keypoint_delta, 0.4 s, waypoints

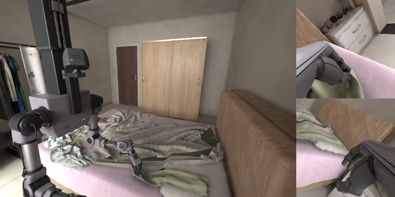R -133 753 438, 44 88 18, 81 -48 33, 39, tips 15 20 124, 23 74 125, 5 74 125, -13 74 122, -34 75 109. L -92 812 794, 7 99 -12, -66 13 74, 0, tips 14 -41 125, 21 -49 125, 5 -50 127, -11 -47 122, -28 -49 110. Base. Camera 1380, 0 25 97, 100 -1 0

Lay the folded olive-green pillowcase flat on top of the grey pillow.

R500500500497502498504498501t500500500i500500500m500500500r500500500l500500500 L463506480492498482486495478t506463481i498518491m500512493r499499500l500499500 B500500500
